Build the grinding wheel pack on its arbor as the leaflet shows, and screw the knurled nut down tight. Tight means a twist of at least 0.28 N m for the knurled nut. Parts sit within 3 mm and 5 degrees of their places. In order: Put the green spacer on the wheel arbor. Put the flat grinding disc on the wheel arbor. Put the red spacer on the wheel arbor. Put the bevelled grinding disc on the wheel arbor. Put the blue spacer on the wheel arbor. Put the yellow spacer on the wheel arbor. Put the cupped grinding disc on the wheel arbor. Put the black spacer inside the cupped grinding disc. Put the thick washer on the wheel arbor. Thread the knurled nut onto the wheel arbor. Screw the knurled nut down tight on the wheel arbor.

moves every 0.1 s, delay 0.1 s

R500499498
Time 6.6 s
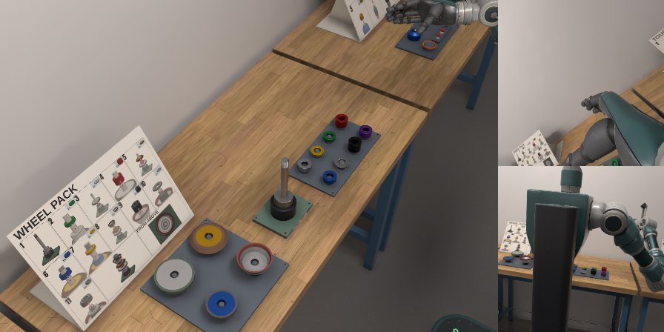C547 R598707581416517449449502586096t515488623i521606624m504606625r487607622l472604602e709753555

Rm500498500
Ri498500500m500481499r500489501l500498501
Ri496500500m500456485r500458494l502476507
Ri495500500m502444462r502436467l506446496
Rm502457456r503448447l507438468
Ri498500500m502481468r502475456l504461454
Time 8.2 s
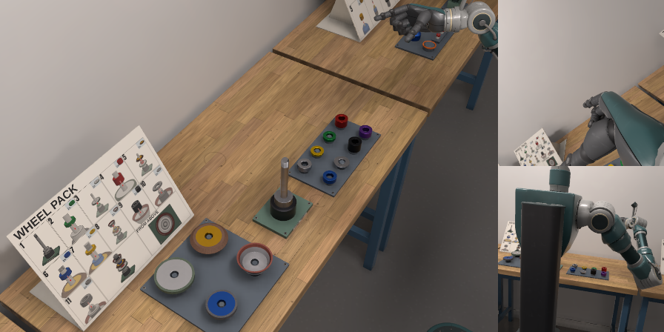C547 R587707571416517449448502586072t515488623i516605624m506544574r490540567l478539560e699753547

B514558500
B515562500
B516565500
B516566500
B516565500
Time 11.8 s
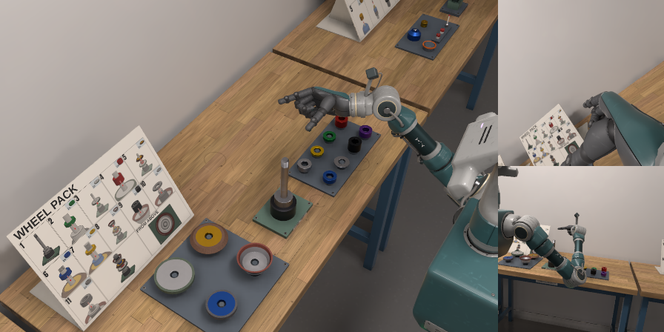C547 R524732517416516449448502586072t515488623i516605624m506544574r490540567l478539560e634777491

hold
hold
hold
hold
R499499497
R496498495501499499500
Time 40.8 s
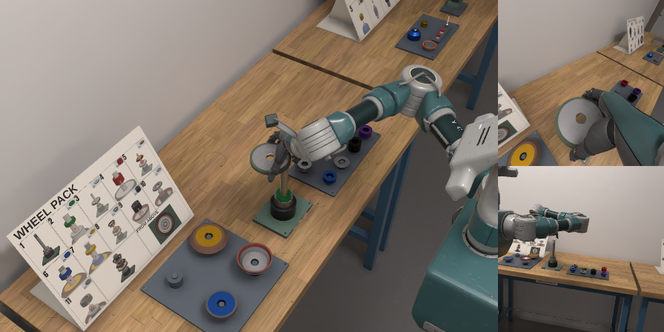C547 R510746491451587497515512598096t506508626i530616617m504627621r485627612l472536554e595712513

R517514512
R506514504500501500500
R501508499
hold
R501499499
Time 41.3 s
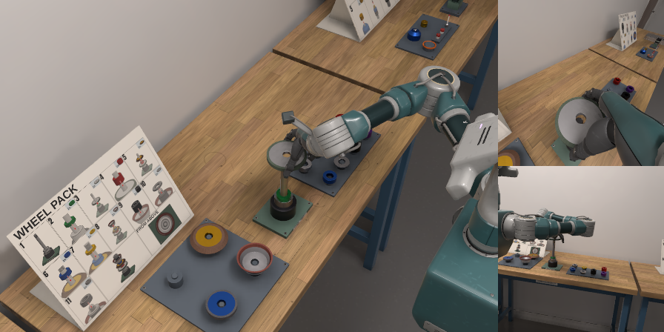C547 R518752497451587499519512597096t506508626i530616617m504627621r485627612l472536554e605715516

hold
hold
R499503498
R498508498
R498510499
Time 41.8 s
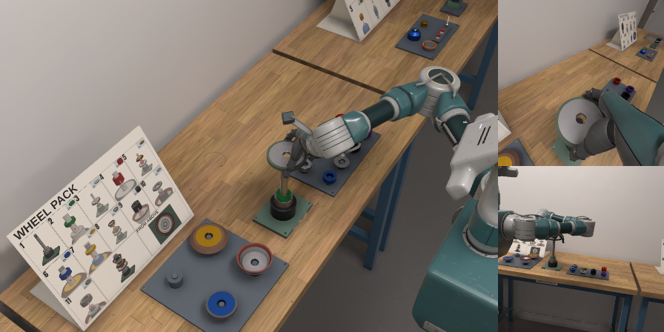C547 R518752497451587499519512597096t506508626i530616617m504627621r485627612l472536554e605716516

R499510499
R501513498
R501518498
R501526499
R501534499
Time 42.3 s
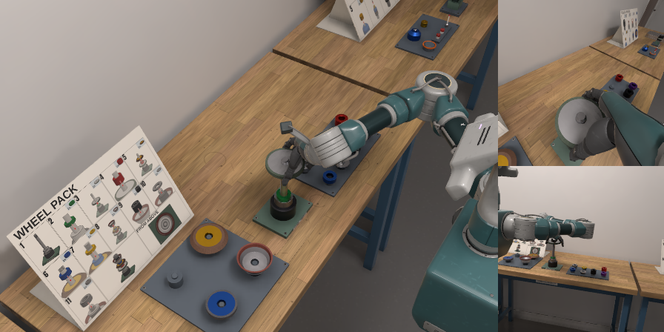C547 R517760497451587499519512598096t506508626i530616617m504627621r485627612l472536554e605719516

R501537498
R501536498
R501533498
R501529498
R501521499
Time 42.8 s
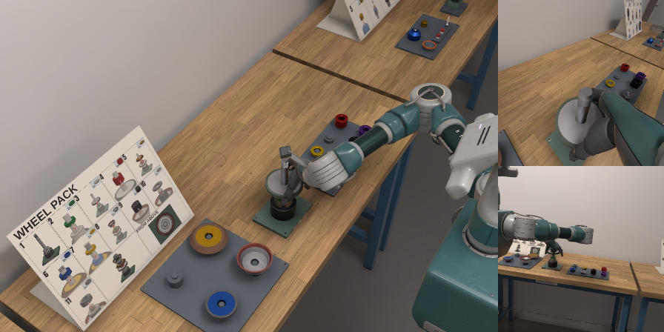C547 R517780497451587499519512598096t506508627i530616617m504627621r485627612l472536554e605728515

R501513499
R501505498
hold
hold
Rt508488499i499500500l502500501
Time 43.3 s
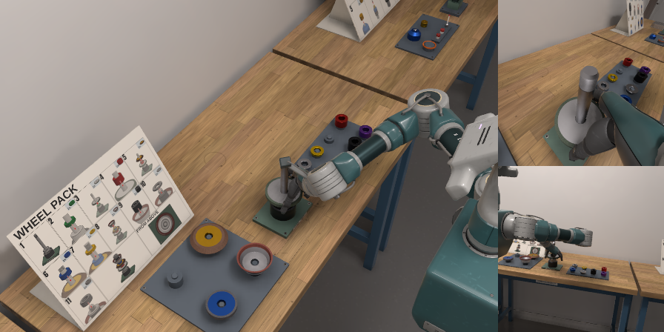C547 R517786497451587499519512598096t507508627i530616617m504627621r485627612l472536554e605731515

Rt507480496i499500500
Rt507478495i501500500
R500500498t506488497i501500500l502501500
R499500498t502502501
Rt500505502
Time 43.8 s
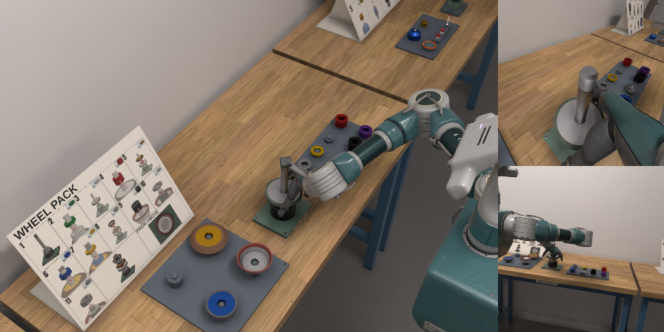C547 R517787497451587499519512597096t516487623i530617616m504627621r485627612l475536555e605731515

Rt498508502l502500500
Rt499506501
Rt499505501l502500500
Rl502501500
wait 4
R500499498
hold
hold
R505497500
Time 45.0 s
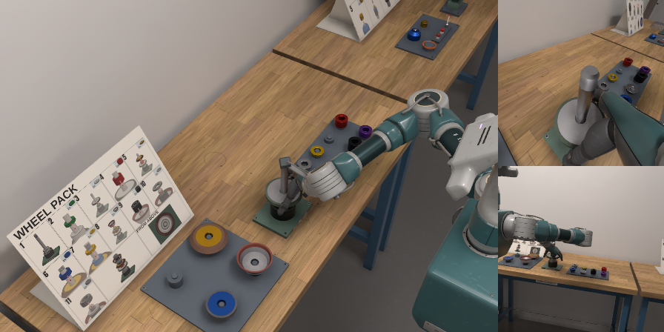C547 R517787497451587499519512597096t515498626i530617616m504627621r485627612l479538555e605732515

R511494502
R520490501t500499500
R526486499t500492498
R529485498t500488497i500499500
R528486497t501488496e526489503
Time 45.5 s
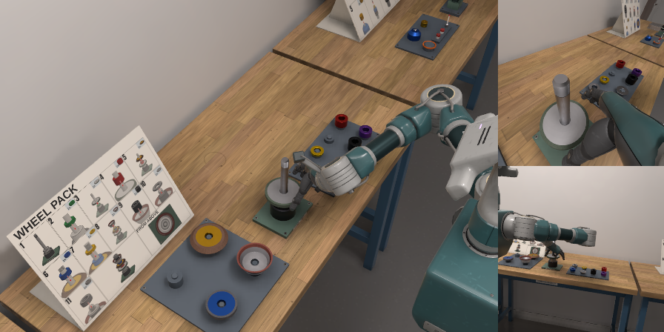C547 R526782498451587499519512598096t515494625i530617616m504627621r485627612l479538555e612729516

R522489497t501491497
R514492497
R507496498t500497499
R502498499
hold
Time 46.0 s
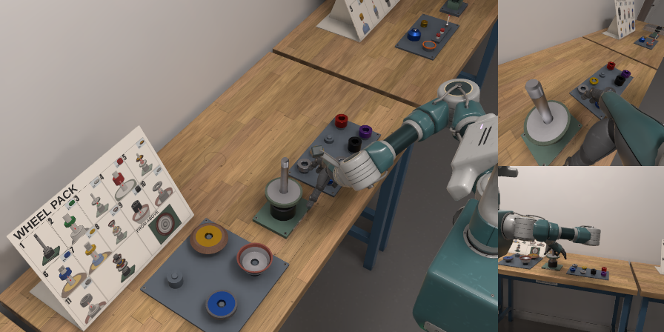C547 R535777497451587499519512598096t516482621i530616616m504627621r485627612l479538555e622726517

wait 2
Ri497499502m500492503r500498501
Rt500502501i492496505m500459504r500476508
Rt500504501i489492506m501427481r502435500l500501501
Rt500506502i490491505m502430460r504420470l500501503
Ri492493503m502459452r505440450l500501504
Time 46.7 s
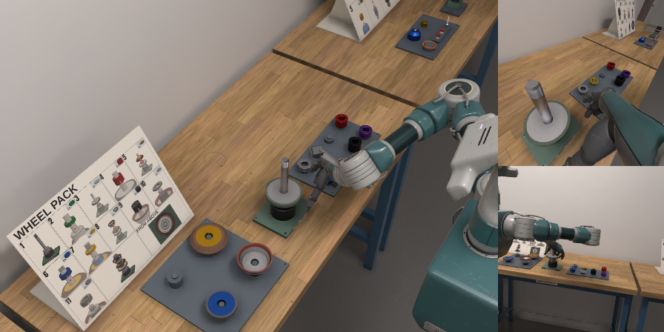C547 R535777497451587499519512598090t516485622i521611622m504568616r486582620l479538555e622726517

Rm501487469l500501504
Rr501495481
hold
R501499500t500508501i500497501r500500494
R503500506500501500500t500514502i500492502
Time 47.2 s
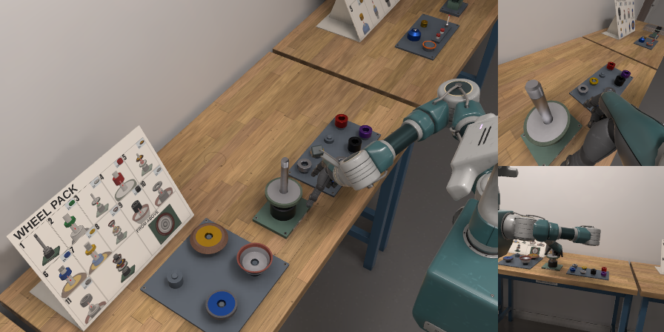C547 R535777497451587499519512598071t516488623i515606624m506543575r490539571l479539560e622726517

R506500514501502500500t500516501i500489501
R510500526501503500500t500514501i500488501
R513501536501505500500t500511500i500488500
R516501543502506501500t500506500i500488500
R517500546503507501500t500502500i499500500
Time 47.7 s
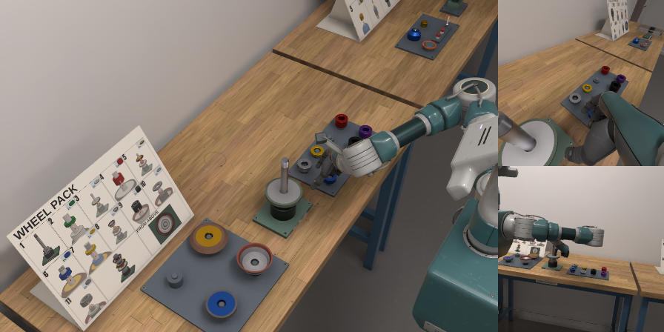C547 R540778511451587503525510596042t516509625i515589626m506543575r490540566l479539560e631725516

R517500546503509501500t500507499i500497500m500500499l500500499
R517501546503509501500t499501500i500498500l501500500
R517501546503510501500t499502500i500496500
R517501546503510500500i500496500
R517501546503510500500t500505500i500496500e509495498
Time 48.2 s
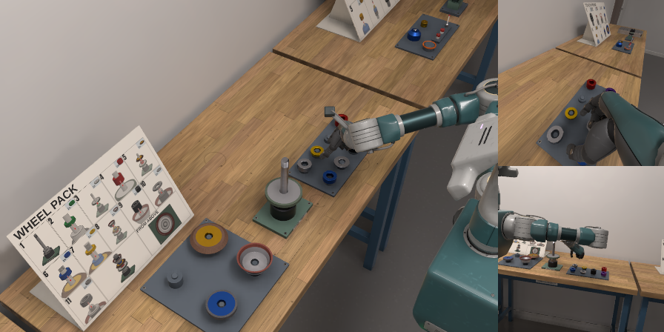C547 R550779538452586516540506591036t515512625i515584626m506543574r490540566l479539560e643723514

R517501546504510501500t500501500i500498500
R517502546504510501500t500503500i500496500
R517503546503510501500t500498500i500500499
R517504546503509501500t500498500i500501500
R517505545503508500500i500502500
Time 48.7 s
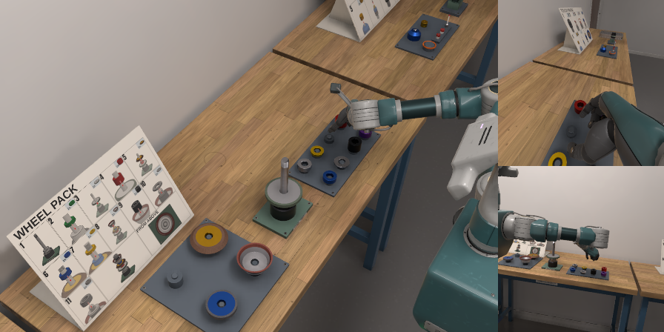C547 R559780565455584529556502583032t515515625i515579625m506543574r490540566l479539560e646722513

R516507543502507500500
R514509538502506501500
R510511526
R505510514501502500500
R502506505
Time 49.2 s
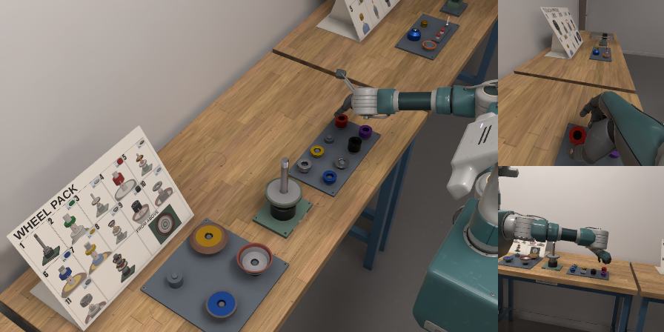C547 R567786585457583535564500577034t515513625i515581625m506543574r490540566l479539560e644724513

hold
hold
hold
R501505498
R501512498
R500517498
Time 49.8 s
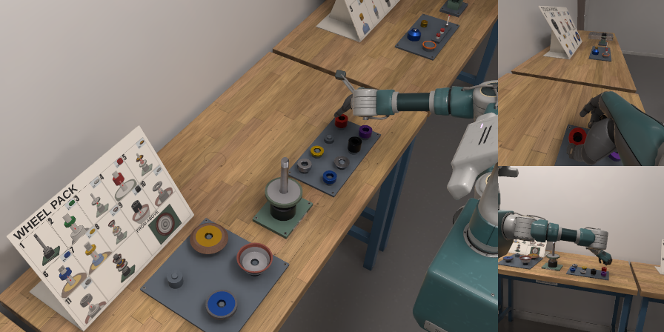C547 R567788586458583536565500576034t515513625i515581625m506543574r490540566l479539560e642725514

R500518498
R500517498
R500513499
R500508498
R501502498
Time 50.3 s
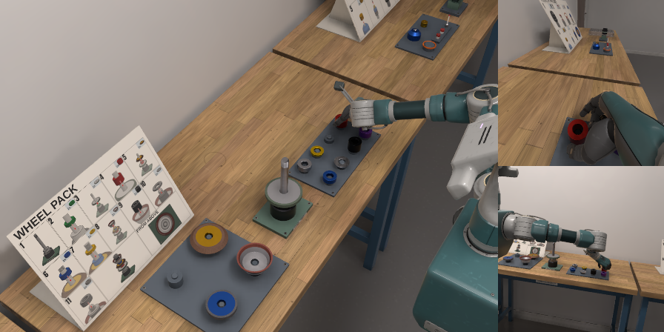C547 R567797586458583536565500576034t515513625i515581625m506543574r490540566l479539560e640728514

hold
hold
Rt500503500i500497500
Rt500505500i500495500
Rt500505500i500495500
Rt500505500i500495500
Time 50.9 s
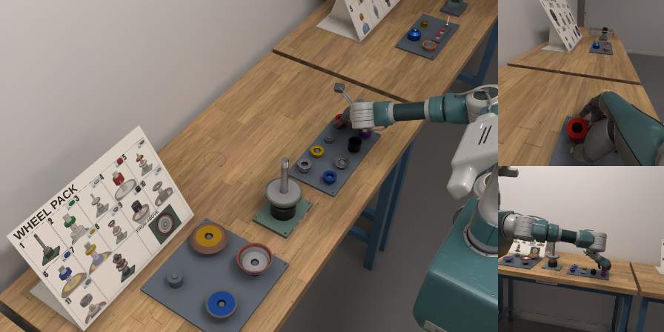C547 R567798586458583536565500576031t515515625i515579625m506543574r490540566l479539560e640728514

Rt500504500i500495500
Rt500504500i500495500
Rt500504500i500495500
Rt500505500i500495500
Rt500504499i500496499
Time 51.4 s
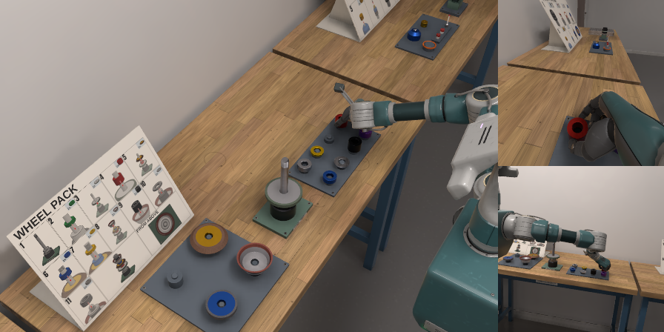C547 R567798586458583536565500576022t515521625i515572626m506543574r490540566l479539560e640728514

R500499499t501509498i501491498m500501498r500501498l500500498
Rt501514497i502486497m501500497r500500497
Rt501514497l500500497
R500497498t501515497i501485497m500500497r500500497
R500491498m500500497r500500497l501500497e499495501
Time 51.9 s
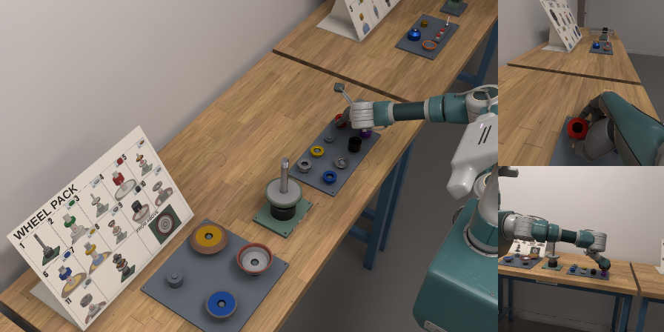C547 R567798586458583536565500576020t515522624i516571625m507543571r490540563l479539557e640728514

R499483496m500500497
R494476488501498500500m500500497r500500497l500501498
R489472478500496500500m500500497l500500498
R484469469500494500500
R480468464500493500500m500500497r499501498l500501498
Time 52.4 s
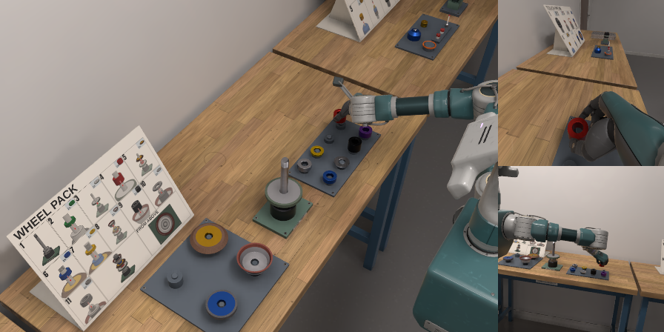C547 R564787580456583534562500579020t515522624i514571625m506543566r491540559l479540554e642725514

R478469461500492500500
R478471460500491500500
R478472459500491500500m500501499r500501499l500501499
R477473459500490500500
R477473459500489500500
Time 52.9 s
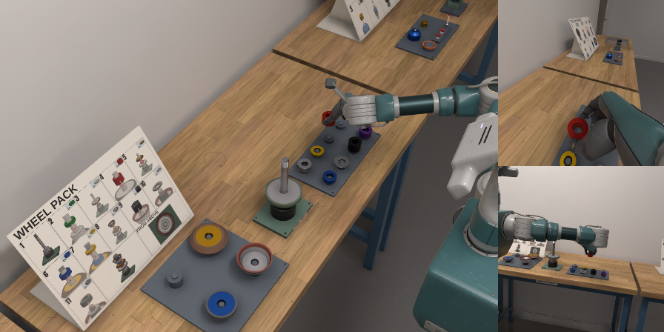C547 R551771559451583527549499587020t515522624i514571625m506544563r490541557l478541552e644722514

R477474458500489500500r500501499e492492503
R477475458500489500500
R477475458499490500500
R476476457499490500500
R476477457500490500500
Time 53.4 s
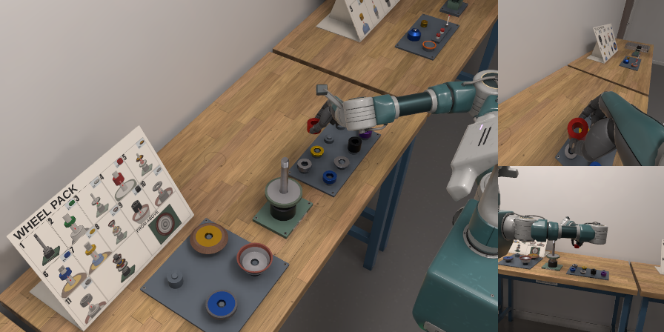C547 R538757536447583517530500595021t515522624i514571625m506544563r490542556l478542551e638718515

R476478457500490500500
R476479457500491500500
R476480456500492500500
R476483457500493500500
R479488461500494500500
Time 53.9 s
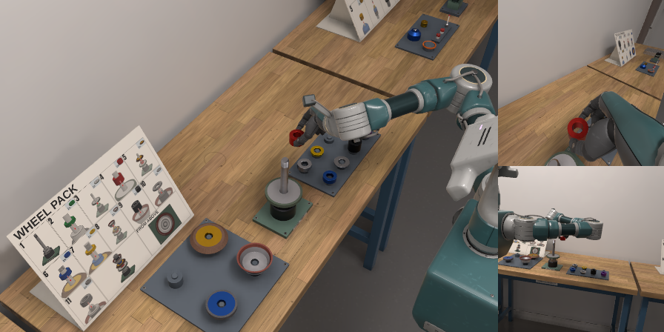C547 R525746513445583508514500599021t515522624i514571625m506544563r490542556l478542551e624715517

R483495468500495500500
R490503480
R496508491e495502500
R500506497e500501500
Re502498500
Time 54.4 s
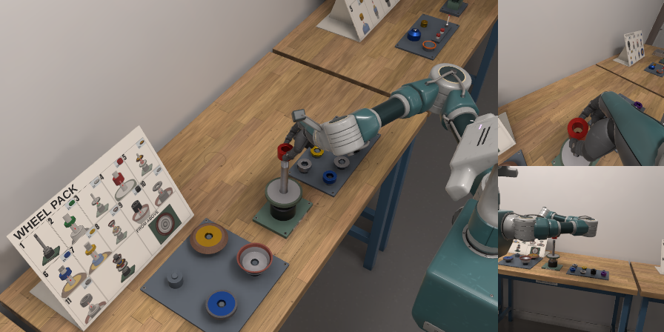C547 R518746502445583505509500600021t515522624i514571625m506544563r490542556l478542551e611714517

R500500498500499500500
R500499498
hold
R500501498
R500504498
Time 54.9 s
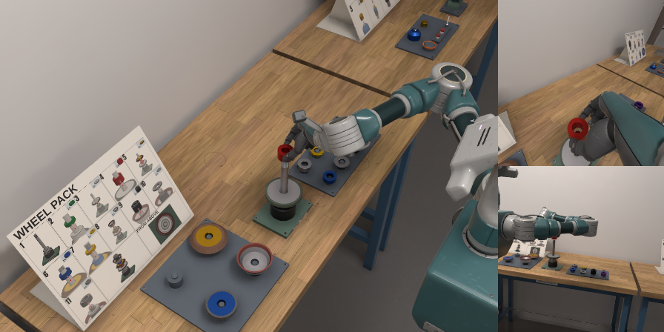C547 R518747501445583504508500600021t515522624i514571625m506544563r490542556l478542551e612714517

R500508498
R500510498
R500510498
R500512498
R501516498
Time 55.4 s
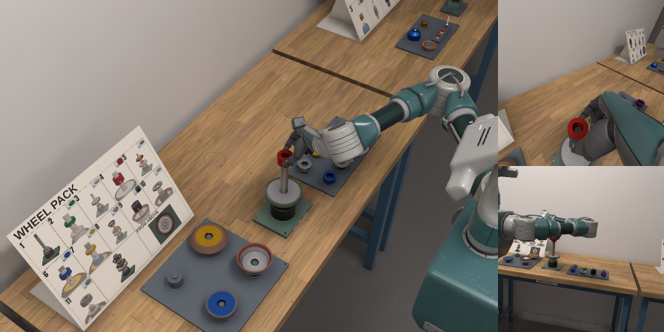C547 R518752501445583504508500600021t515522624i514571625m506544563r490542556l478542551e612716517

R501524498
R500531498
R500534498
R501535498
R501532498
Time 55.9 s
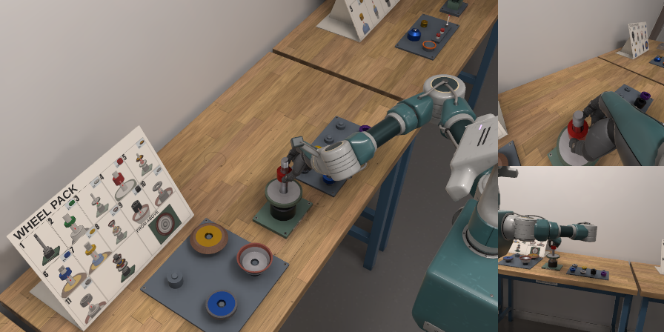C547 R518767501445583504508500600021t514522624i514571625m506544563r490542556l478542551e612722517

R500526498
R500519498
R501512498
R501505499
hold
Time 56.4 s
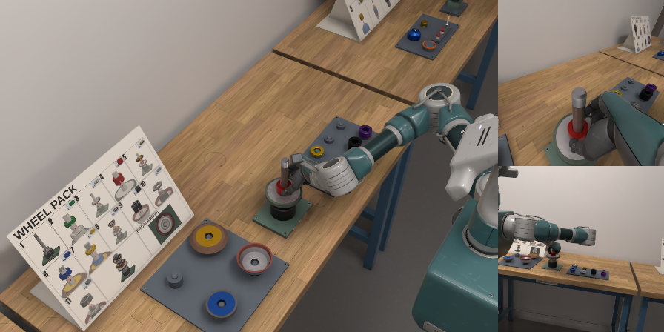C547 R518779501445583505508500600020t514522624i514571626m506544563r490542556l478542551e611728516

hold
Rt500507499i501492499
Rt499500500i500499500
R500500498t500499500i500501500
Rt500499500i500502500
Rt500498500i500502500
Rt500497500i500502500
Rt500492500i500508500m500499504r500500503l500499501
Rt501493500m500500506r500499504l501497503
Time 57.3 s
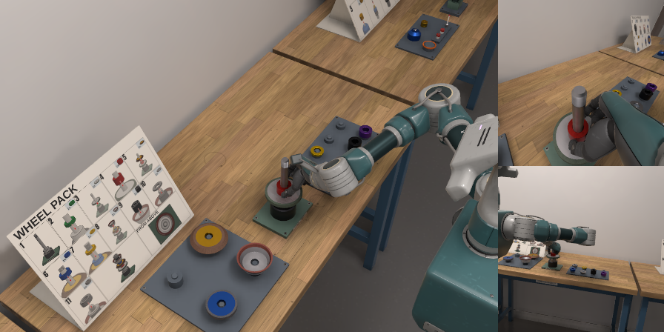C547 R518779501445583504508500600026t514519625i514575626m506544563r490542556l478542551e611729516

Ri501505500m500500506r500497505l501498505
Rm500500506r500499506l500499503
Rm500500505l500500502
Rm500500504r500501503l500500502
R502495499r500500502
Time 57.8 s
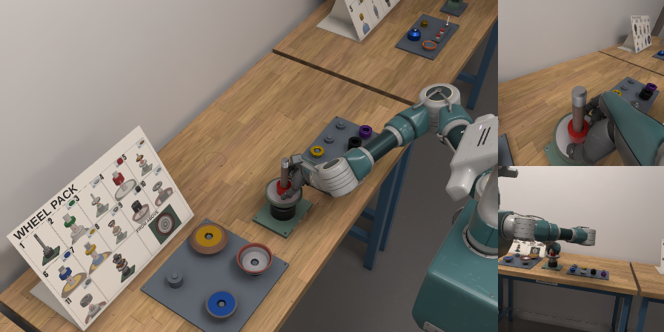C547 R518779501445583504508500600035t515513625i515581626m506544572r490540564l478539556e611729516

R504488499l500500502
R514483498l500500502
R528482496r500500501
R538482496
R542484496
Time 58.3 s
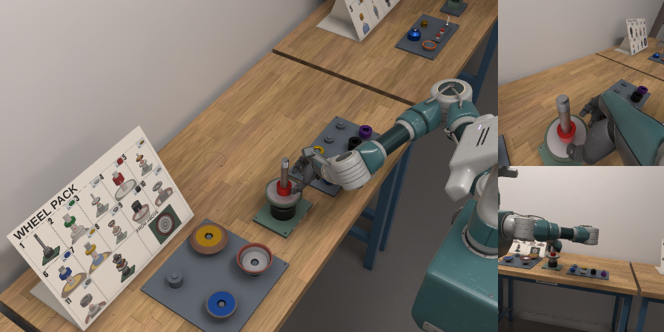C547 R526772500445583504508500600035t515512625i515581626m506544574r490540566l478539559e618726517

R537486496
R527490496
R515494497
hold
R501499499
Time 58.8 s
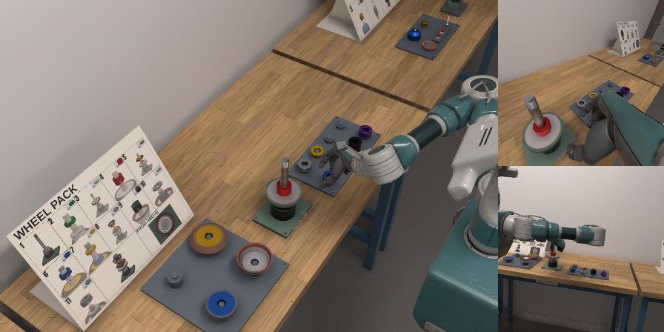C547 R541766499445583505508500600035t515512625i515581626m506544574r490540566l478539559e634723516

hold
hold
hold
Ri500501500
Rt510507501i501512499m499499507r500500501
Rt538526495i506533493m498509531r499500518l501499507
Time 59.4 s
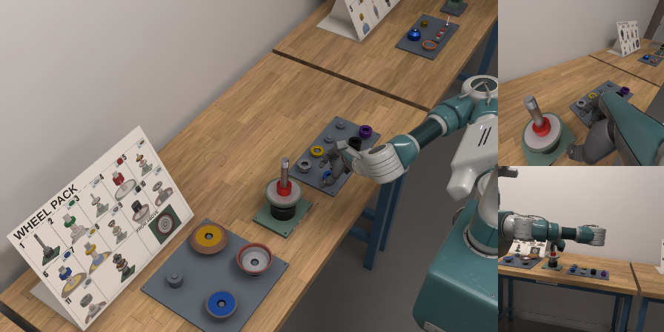C547 R542766499445583504508500600035t515513625i515582626m506544574r490540566l478539559e635722516

R500500498t552550480i512548483m497551551r496527549l496509532
Rt542563466i514547474m499603525r489578547l484545544
Rt517554465i511534474m501603492r488605509l470578520
Rt501531478i508518482m503560478r491582479l474574493
Ri505507491m502520483l487542481
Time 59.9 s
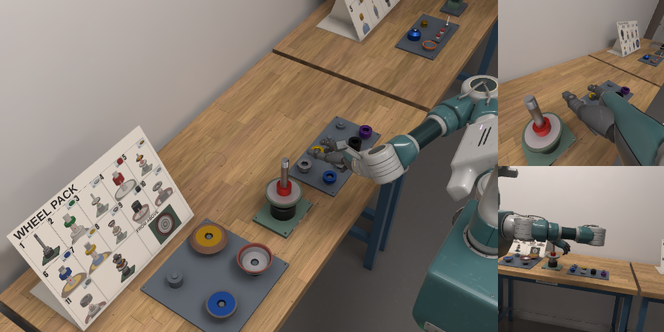C547 R541767499445583504508500600049t571581592i530642598m505646609r479627612l456596603e635723516

Rt498503498m500507493r499510489l498515486
Rt500501499m500505494
R499499498i500499501m500495506r501494508l502500500
R493496496i499495505m500488512r501487514l502493507e492496501
R485491493i499492508r501487513l502492509e484494504
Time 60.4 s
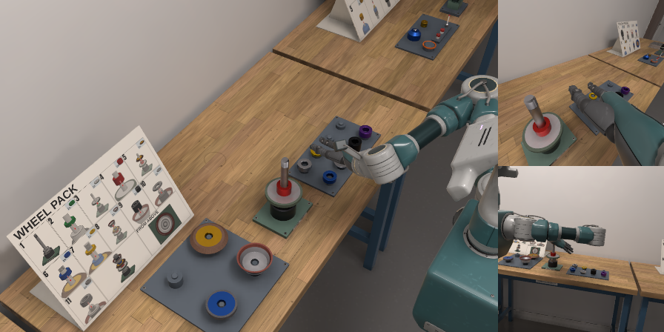C547 R541766499445583504508500600045t569587587i534642598m506652605r478644598l451622585e634723516

R476482490500499499500i499494506m500493506r501488510l503490510
R469474488499498498500i499494504m500495503r503481512l504485511
R463470486499497498500i499495503m500495503r503477513l504486509
R460470484500497497500i499495503m500494503r502489506l505482509
R457473483500496497500i499494503m500493503r501488504l502490504
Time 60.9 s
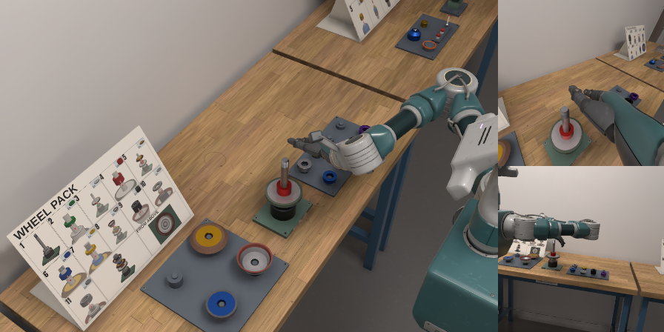C547 R525755494447585501504501600029t569587586i531627612m506635620r481616619l456602601e617718517

R454478483500496497500i499493502m500492502r501493502l502491503
R453486482499496497500i499492502m500491502
R451494482499496497500i499487503m500487503l501498501
R451504482500496497500t499501500i500501499m500502498r500498501l501498501
R453513482500495498500t498502500i500496502m500496501r500496501l501497501
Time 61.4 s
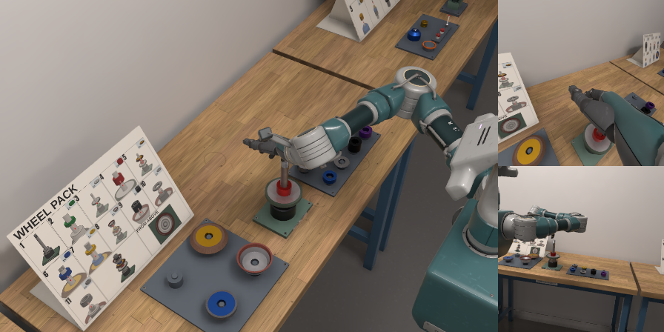C547 R499747485453588496497503600013t569587586i530612618m505618626r482607621l459591605e590712512

R456522483499495498500t499500500i499495502m500496501r499500500l500501500
R460529485499496498500r500501500l499501500
R464535486500497498500t501499500
R468539488500497498500
R474542490499497498500
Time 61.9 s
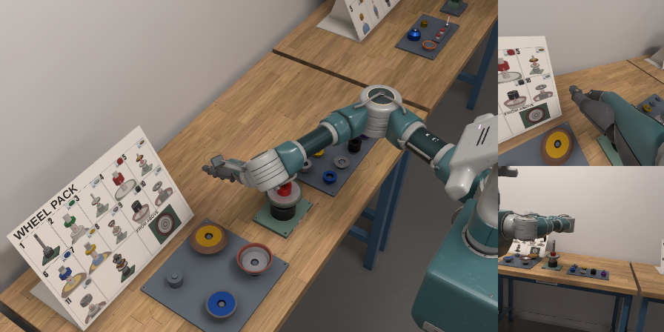C547 R476762477459591492490504599009t568588586i529608620m505615627r482607622l459591605e570717501

R481541492500497499500
R489533495
R496523498500499500500
R500511498
R501503499
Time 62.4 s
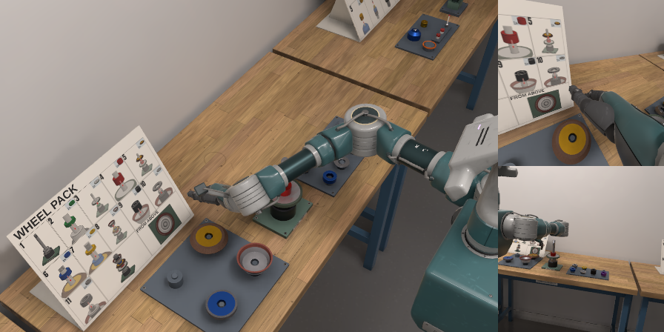C547 R469779475461592489486506599009t569587586i529608620m505615627r482607622l459591605e563726495

R500500499
hold
Rt504493503m499511494r504510496l507496503
Rt500489507r503518492l504487503
Rt502487507m499510494r502517492l498484502
Rt514471511r500511494l498483501
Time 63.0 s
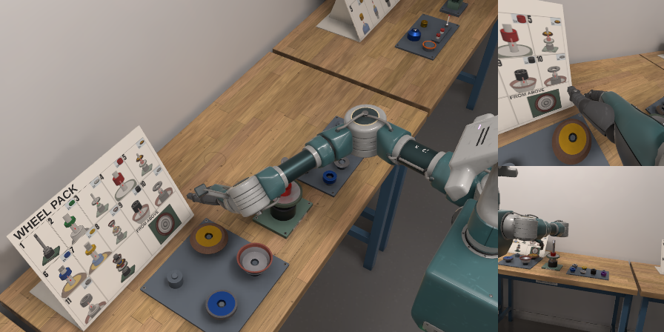C547 R469779475461591489486505599018t571582589i529608620m505623623r485616619l463587608e563727495

Rt520459509r500505497l501485500
Rt516458508l505486499
Rt502463508l505486498
Rt494467507l505487497
Rt491469506l505487496
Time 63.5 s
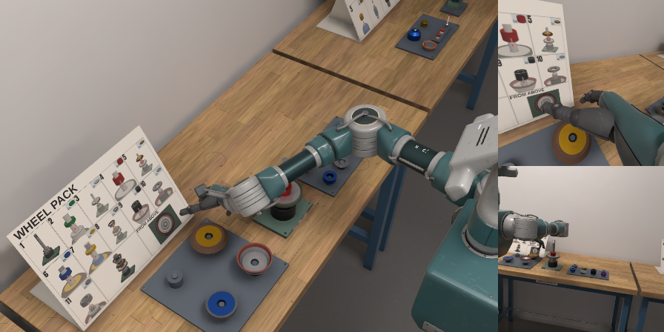C547 R469779475461591489486505599069t588533603i529608620m504626620r485627613l465562607e563727495

Rt491469502l505487495
Rt491470499l504488494
Rt486478502l504488493
Rt484486504l504489492
R501500498t483494506l505490492
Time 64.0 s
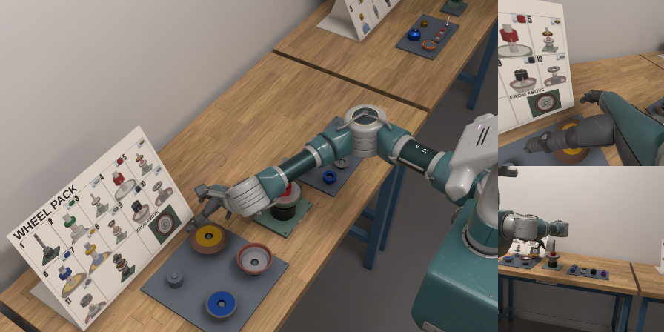C547 R469779475461591489486505599096t573488609i529608620m504626620r485627613l471542600e563727495

R501503498t482497506l502491491
R500507498t481498506l498491490
R500508499t480499505l496492490
R500508499t479500504l496494491
R501508499t480501503l497497493
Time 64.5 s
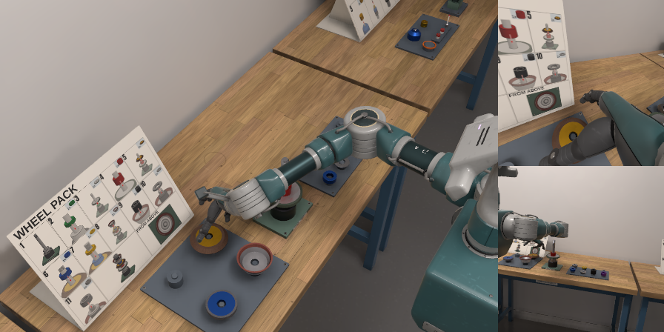C547 R469782475461591489486505599096t544481618i529608620m504626620r485627613l479528584e563728495

R501508498t480502502l497499495
R500508498t485501501l497500495
R500508499l497500495
R500508499l498501496
R501508499l498501496
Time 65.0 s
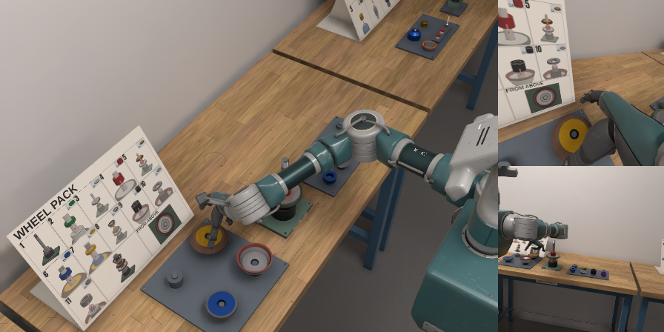C547 R469787475461591490486505599096t517482621i529608620m504626620r485627613l477525574e563730494

R501508498l498501496
R500507498l498501496
R500504498l498501496
Rl499502496
R501500499l499502496
